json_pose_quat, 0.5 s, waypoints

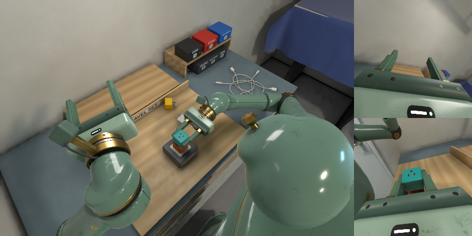R 424 -102 121, 14 97 -20, 99 -15 0, 43. L 512 88 437, 90 -45 0, -43 -87 22, 77. Base. Camera 207 201 737, 37 -48 -80, -78 -62 1
{"right": {"position": [0.424, -0.102, 0.121], "rotation": [0.411, -0.587, -0.508, -0.478], "gripper": 0.043}, "left": {"position": [0.512, 0.088, 0.437], "rotation": [0.239, 0.702, -0.083, 0.666], "gripper": 0.077}, "base": [0.000, 0.000, 0.000]}

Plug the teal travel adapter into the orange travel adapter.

{"right": {"position": [0.424, -0.103, 0.118], "rotation": [0.411, -0.588, -0.508, -0.477], "gripper": 0.033}}
